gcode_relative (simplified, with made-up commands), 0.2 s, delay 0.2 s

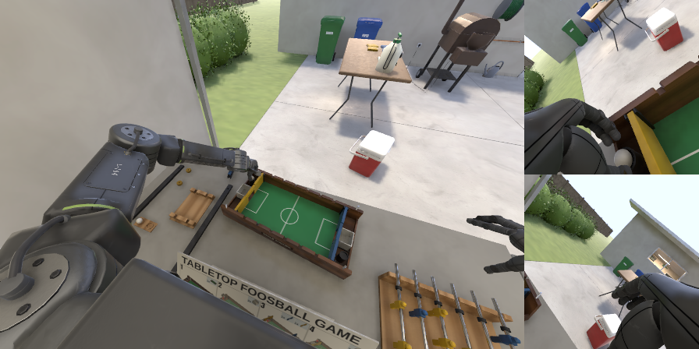R 429 -367 294, 38 14 -91, 86 31 41, 81, tips 13 -10 103, 18 89 104, 3 89 105, -11 90 102, -24 88 86. L 601 262 81, 0 0 -100, -100 -4 0, 29, tips 12 -18 104, 20 -59 105, 5 -61 105, -8 -34 53, -18 -33 48. Base. Camera 126 28 679, 62 24 -75, 36 -93 0

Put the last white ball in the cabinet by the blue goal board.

T1 G91 G1 X0.3 Y-0.3 Z-0.2
T2 G91 G1 X-34.6 Y34.6 Z12.5 A0.1 B-0.1 C-1.3 S34.8
